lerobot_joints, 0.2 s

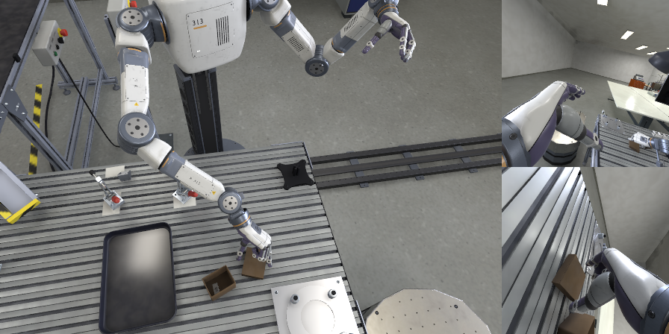R joints 71 25 -104 60 28 -26 19, 754 -179 38, 48 -40 -78, 64 77 0, 60, tips 15 -6 124, 15 95 127, 6 43 74, -10 41 66, -21 39 60. L joints 27 32 39 113 78 -88 29, 502 387 450, 41 -78 -47, -89 -23 -39, 96, tips 15 12 123, 21 -106 124, 4 -106 125, -13 -107 122, -28 -104 102. Torso joints 761. Base. Camera 990 -350 1001, -48 29 -83, 49 87 2
{"right_j1.pos": 71.0, "right_j2.pos": 24.7, "right_j3.pos": -103.6, "right_j4.pos": 60.0, "right_j5.pos": 28.2, "right_j6.pos": -26.3, "right_j7.pos": 18.9, "right_grip.pos": 62, "right_thumb_x.pos": 15.4, "right_thumb_y.pos": -5.7, "right_thumb_z.pos": 124.1, "right_index_x.pos": 15.1, "right_index_y.pos": 95.0, "right_index_z.pos": 126.8, "right_middle_x.pos": 6.2, "right_middle_y.pos": 43.2, "right_middle_z.pos": 73.7, "right_ring_x.pos": -9.8, "right_ring_y.pos": 40.6, "right_ring_z.pos": 65.5, "right_little_x.pos": -21.4, "right_little_y.pos": 39.3, "right_little_z.pos": 59.5, "left_j1.pos": 27.0, "left_j2.pos": 32.5, "left_j3.pos": 39.4, "left_j4.pos": 112.8, "left_j5.pos": 78.1, "left_j6.pos": -88.1, "left_j7.pos": 28.5, "left_grip.pos": 100, "left_thumb_x.pos": 15.0, "left_thumb_y.pos": 12.0, "left_thumb_z.pos": 123.1, "left_index_x.pos": 21.1, "left_index_y.pos": -105.6, "left_index_z.pos": 124.2, "left_middle_x.pos": 4.0, "left_middle_y.pos": -106.2, "left_middle_z.pos": 125.3, "left_ring_x.pos": -12.6, "left_ring_y.pos": -106.9, "left_ring_z.pos": 121.5, "left_little_x.pos": -28.1, "left_little_y.pos": -104.4, "left_little_z.pos": 102.2, "t1.pos": 761.0, "forward.pos": 0.0, "left.pos": 0.0, "turn_left.pos": 0.0}

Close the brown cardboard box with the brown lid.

{"right_j1.pos": 69.0, "right_j2.pos": 23.7, "right_j3.pos": -102.8, "right_j4.pos": 57.5, "right_j5.pos": 26.3, "right_j6.pos": -25.0, "right_j7.pos": 19.6, "right_grip.pos": 62, "right_thumb_x.pos": 15.4, "right_thumb_y.pos": -5.8, "right_thumb_z.pos": 124.1, "right_index_x.pos": 15.0, "right_index_y.pos": 99.4, "right_index_z.pos": 125.3, "right_middle_x.pos": 6.2, "right_middle_y.pos": 43.2, "right_middle_z.pos": 73.8, "right_ring_x.pos": -9.9, "right_ring_y.pos": 40.5, "right_ring_z.pos": 65.4, "right_little_x.pos": -20.9, "right_little_y.pos": 39.3, "right_little_z.pos": 59.4, "left_j1.pos": 27.0, "left_j2.pos": 32.5, "left_j3.pos": 39.4, "left_j4.pos": 112.8, "left_j5.pos": 78.1, "left_j6.pos": -88.1, "left_j7.pos": 28.5, "left_grip.pos": 100, "left_thumb_x.pos": 15.0, "left_thumb_y.pos": 11.9, "left_thumb_z.pos": 123.1, "left_index_x.pos": 21.1, "left_index_y.pos": -105.6, "left_index_z.pos": 124.2, "left_middle_x.pos": 4.0, "left_middle_y.pos": -106.2, "left_middle_z.pos": 125.3, "left_ring_x.pos": -12.6, "left_ring_y.pos": -106.9, "left_ring_z.pos": 121.5, "left_little_x.pos": -28.2, "left_little_y.pos": -104.4, "left_little_z.pos": 102.2, "t1.pos": 761.1, "forward.pos": -0.1, "left.pos": -0.1, "turn_left.pos": 0.0}
